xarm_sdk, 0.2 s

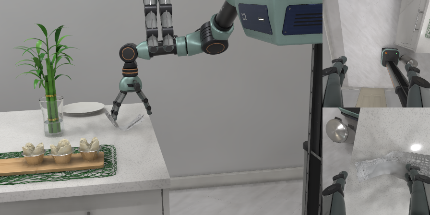R 423 -555 968, 2 1 -100, 94 34 2, 126, tips 0 -75 146, 12 74 147, -12 74 147. L 411 361 1343, 0 0 -100, 0 -100 0, 126, tips 0 75 145, 12 -74 147, -12 -74 147. Camera 485 1097 1415, -10 -96 -25, -99 12 -4
right.set_servo_cartesian([423.5, -554.5, 967.9, 178.6, -0.4, 110.0])
right.set_gripper_position(850)
right.move_thumb(0.0, -75.2, 145.5)
right.move_index(11.5, 73.9, 146.8)
right.move_middle(-11.5, 74.0, 146.7)
left.set_servo_cartesian([411.5, 361.1, 1343.2, -180.0, 0.1, 0.0])
left.set_gripper_position(850)
left.move_thumb(0.0, 75.1, 145.4)
left.move_index(11.5, -74.1, 146.5)
left.move_middle(-11.5, -74.1, 146.5)

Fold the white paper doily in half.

right.set_servo_cartesian([425.6, -554.2, 955.8, 182.2, -0.2, 110.0])
right.move_thumb(0.0, -73.2, 146.5)
right.move_index(11.5, 71.9, 147.8)
right.move_middle(-11.5, 72.0, 147.7)
left.set_servo_cartesian([411.1, 361.0, 1343.3, -180.0, 0.2, 0.0])
